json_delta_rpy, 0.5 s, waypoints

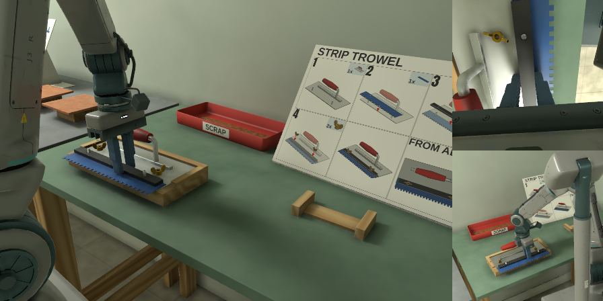R 371 193 48, 1 -8 -100, -99 -10 0, 21. Base. Camera -32 -436 396, 69 60 -40, 66 -75 1

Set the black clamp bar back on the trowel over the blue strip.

{"arm": {"position": {"x": -0.1, "y": 0.0, "z": -1.8}, "rotation": {"roll": 0.3, "pitch": -0.1, "yaw": 0.1}, "grip": 0.33}, "base": {"forward": 0.0, "left": 0.1, "turn_left": 0.0}}
